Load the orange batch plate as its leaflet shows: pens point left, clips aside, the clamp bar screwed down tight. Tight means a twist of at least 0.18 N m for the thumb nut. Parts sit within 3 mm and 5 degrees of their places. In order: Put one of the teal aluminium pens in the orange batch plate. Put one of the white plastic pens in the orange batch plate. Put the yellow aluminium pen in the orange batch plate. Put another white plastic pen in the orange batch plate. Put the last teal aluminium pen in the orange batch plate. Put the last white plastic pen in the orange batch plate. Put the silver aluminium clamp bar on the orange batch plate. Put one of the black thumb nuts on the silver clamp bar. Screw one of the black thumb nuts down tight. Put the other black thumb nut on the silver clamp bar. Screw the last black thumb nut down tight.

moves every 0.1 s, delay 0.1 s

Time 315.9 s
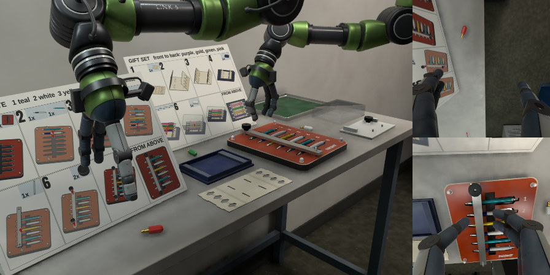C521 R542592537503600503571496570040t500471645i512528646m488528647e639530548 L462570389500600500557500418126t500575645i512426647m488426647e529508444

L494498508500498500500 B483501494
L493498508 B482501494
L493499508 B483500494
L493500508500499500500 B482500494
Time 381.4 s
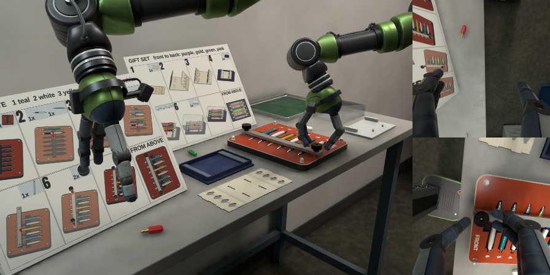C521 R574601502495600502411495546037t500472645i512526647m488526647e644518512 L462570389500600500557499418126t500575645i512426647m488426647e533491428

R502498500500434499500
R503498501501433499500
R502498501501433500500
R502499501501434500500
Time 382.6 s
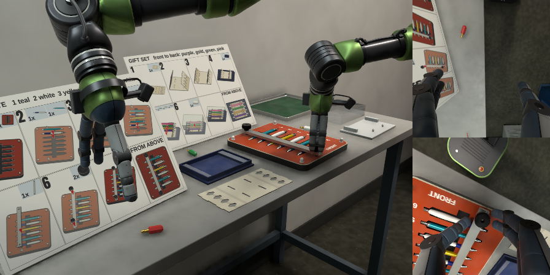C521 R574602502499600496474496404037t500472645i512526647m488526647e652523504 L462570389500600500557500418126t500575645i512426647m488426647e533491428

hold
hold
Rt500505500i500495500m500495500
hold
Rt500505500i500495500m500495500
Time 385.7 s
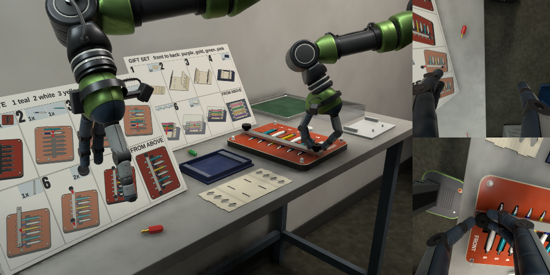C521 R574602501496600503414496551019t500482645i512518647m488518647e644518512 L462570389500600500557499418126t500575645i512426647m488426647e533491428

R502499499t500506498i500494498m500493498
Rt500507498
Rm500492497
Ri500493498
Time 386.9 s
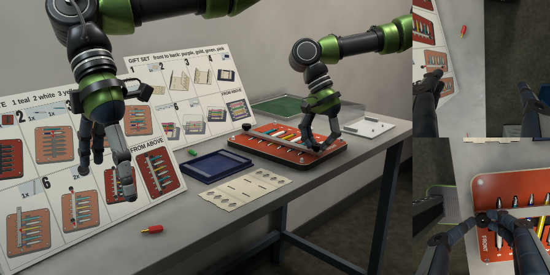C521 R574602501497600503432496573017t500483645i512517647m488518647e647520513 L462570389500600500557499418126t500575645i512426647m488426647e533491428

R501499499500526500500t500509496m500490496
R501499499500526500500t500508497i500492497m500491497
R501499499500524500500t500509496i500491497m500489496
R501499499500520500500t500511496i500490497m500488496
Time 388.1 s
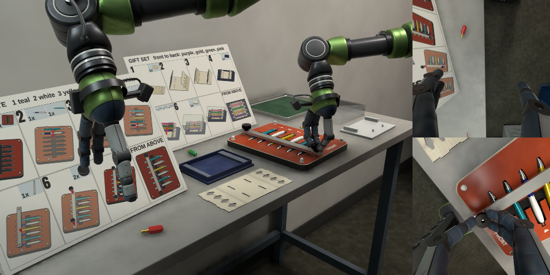C521 R574602501499600504473495596017t500483644i512517646m488518646e654525515 L462570389500600500557499418126t500575645i512426647m488426647e533491428

R501499500500517500500t500514494
R501498500500522500500
R501498499500526500500
R501498499500528500500
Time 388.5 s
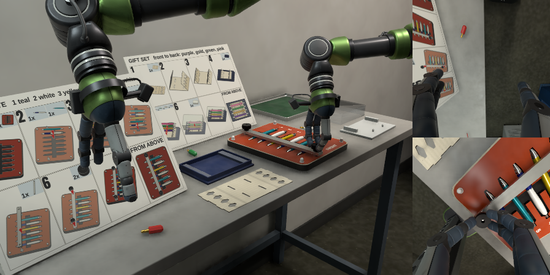C521 R574602501500600505490496599017t500483644i512517646m488518646e656526515 L462570389500600500557499418126t500575645i512426647m488426647e533491428

R501499499500529501500t500512495i500488496
R501499500500529501500t500514494i500487495m500485494
R501499500500530501500
R501499500500529501500
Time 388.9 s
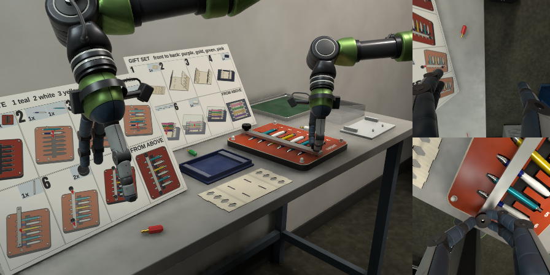C521 R573602501501600504521495598017t500483644i512517646m488518646e661528515 L462570389500600500557499418126t500575645i512426647m488426647e533491428

R501499500500525500500
R501499500500520500500
R502499500500513500500
hold
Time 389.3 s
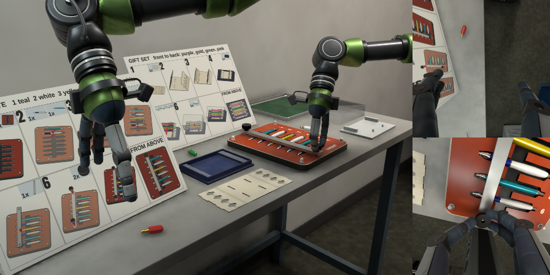C521 R573602501503600504545495589017t500483644i512517646m488518646e665530514 L462570389500600500557499418126t500575645i512426647m488426647e533491428

R502499500500503501500
hold
hold
hold
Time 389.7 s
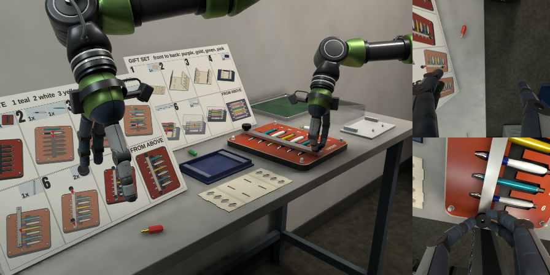C521 R573602501502600504549496587017t500483644i512517646m488518646e666530514 L462570389500600500557499418126t500575645i512426647m488426647e533491428

R502498499500503500500t500518492i500485494m500483493
R502498499500505500500t500519492i500484494m500482493
R501498499500509500500
R501498499500512500500
R501498499500514500500
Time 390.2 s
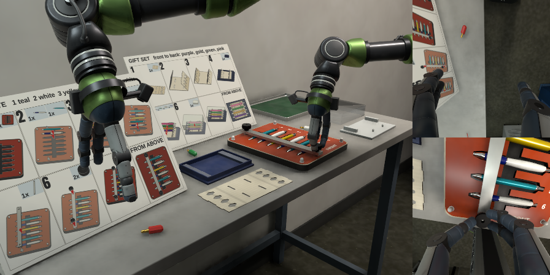C521 R573602501502600503552496585017t500483644i512517646m488517646e667530514 L462570389500600500557499418126t500575645i512426647m488426647e533491428

R501498499500515500500
R501498499500515500500
R501499499500515501500
R501499499500513501500
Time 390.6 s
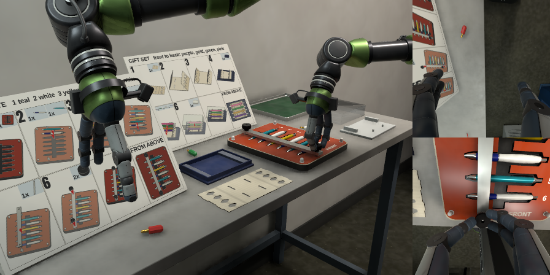C521 R573602501503600503564496577017t500483644i512517646m488517646e668531514 L462570389500600500557499418126t500575645i512426647m488426647e533491428

R502499499500511501500
hold
hold
hold
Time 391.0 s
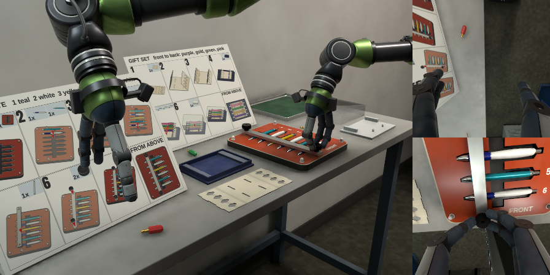C521 R573602501503600503572496569017t500483644i512517646m488518646e670532513 L462570389500600500557499418126t500575645i512426647m488426647e533491428

hold
Rt500514495i500488496m500486495
R502498499t500505499i500496499m500495499
Rt500499500i500501500m500501500
R502498498t500498500i500502500m500502500
Rt500497500i500503500m500503500
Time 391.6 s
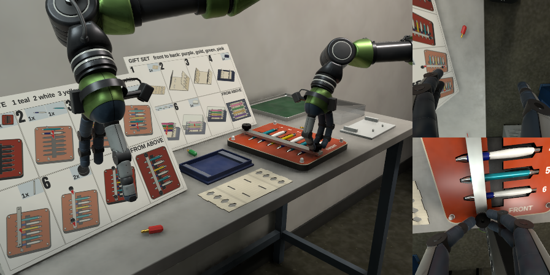C521 R573602501503600503573496568019t500482645i512517647m488519647e670532513 L462570389500600500557499418126t500575645i512426647m488426647e533491428

Rt500496499i500504499m500503499
Rt500488500i500512499m500511499
Rt500480500i500521499m500519500
Rt500474501i500527500m500525501
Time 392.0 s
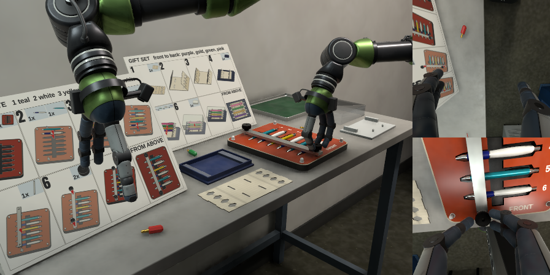C521 R573602501503600503573496568030t500476645i512523646m488523646e670532513 L462570389500600500557500418126t500575645i512426647m488426647e533491428

Rt500472500i500527500m500527500
Rt500474500i500524500m500525500
Ri500516500m500517499
hold
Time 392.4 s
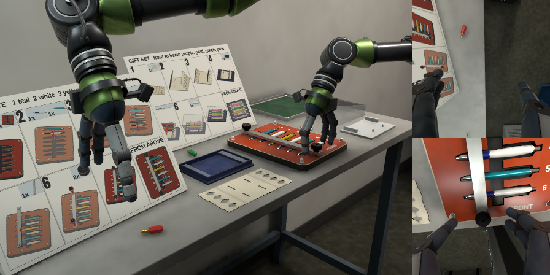C521 R573602501503600503573496568092t500445646i512555647m488554647e670532513 L462570389500600500557499418126t500575645i512426647m488426647e533491428

hold
R502499500
R501495500m500501500
R501491501
R501484501
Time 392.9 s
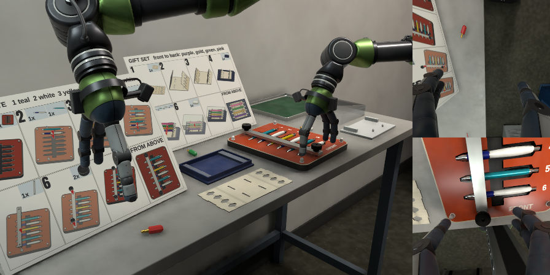C521 R573602501503600503573496568110t500436645i512563647m488562646e671532513 L462570389500600500557500418126t500575645i512426647m488426647e533491428

R503478500
R504469501
R507461501
R516458501
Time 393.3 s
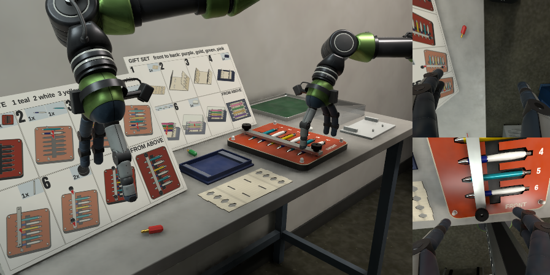C521 R574596501503600503573496568110t500436645i512563647m488563647e672532513 L462570389500600500557499418126t500575645i512426647m488426647e533491428

R526459501
R536463500500498500500
R540465500499496500500
R544469500499494500500
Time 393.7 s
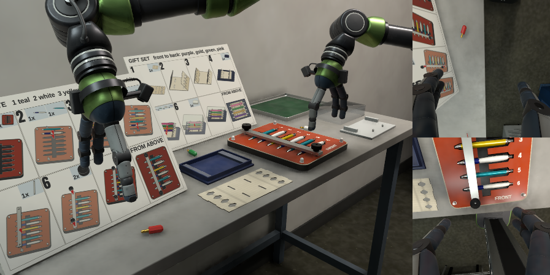C521 R579583501502600503573496568110t500436645i512563647m488563647e678534514 L462570389500600500557499418126t500575645i512426647m488426647e533491428

R546471500499492501500
R547476499499491501500
R546480498498490501500
R541486498498491501500
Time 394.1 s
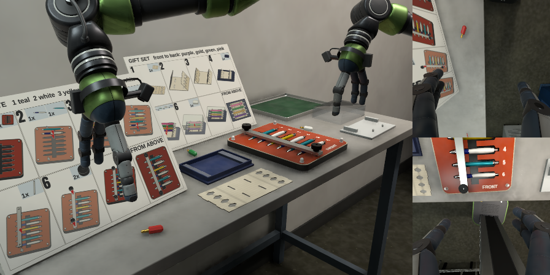C521 R593574501501600502568498573110t500436645i512563647m488563647e689536514 L462570389500600500557500418126t500575645i512426647m488426647e533491428

R535491498498493500500
R523496498499495500500
R513498499
hold
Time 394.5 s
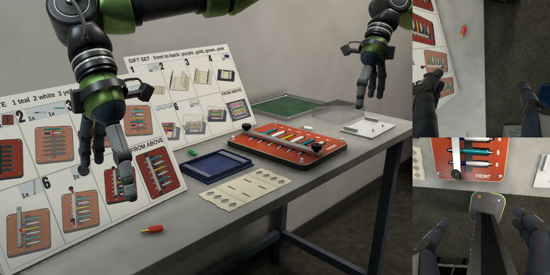C521 R604570500500600500562500579110t500436645i512563647m488563647e699536514 L462570389500600500557500418126t500575645i512426647m488426647e532491427

hold
hold
hold
hold
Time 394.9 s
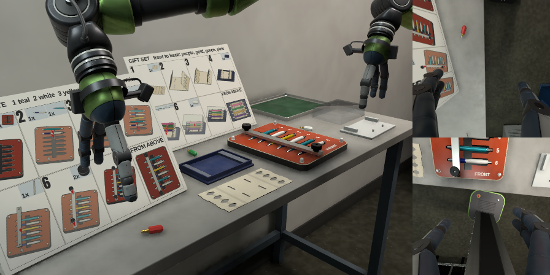C521 R605570500500600500561500580110t500436645i512563647m488563647e700536514 L462570389500600500557499418126t500575645i512426647m488426647e532491428

hold
hold
hold
hold
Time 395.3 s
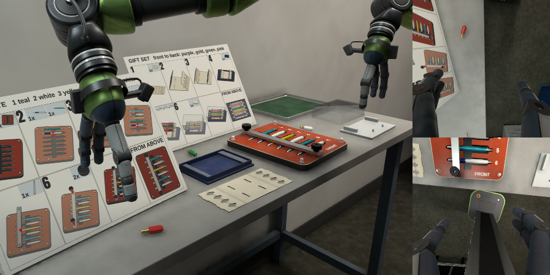C521 R605570500500600500561500580110t500436645i512563647m488563647e700536514 L462570389500600500557500418126t500575645i512426647m488426647e532491428

hold
hold
hold
hold
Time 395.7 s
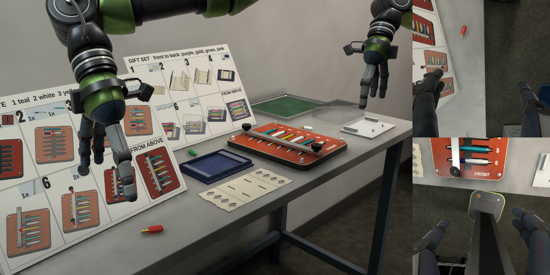C521 R605570500500600500561500580110t500436645i512563647m488563647e700536514 L462570389500600500557500418126t500575645i512426647m488426647e532491428

done
